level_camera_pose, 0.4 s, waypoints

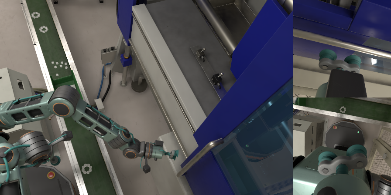R -195 937 259, 4 99 16, 74 8 -67, 40. L 274 1123 331, 99 0 -11, 0 -100 1, 40. Camera 1723, 12 88 47, 99 -13 0
R451734315504599516574508433040 L569781333599500489500400501040

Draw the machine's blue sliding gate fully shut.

L577781322599500488500400501040
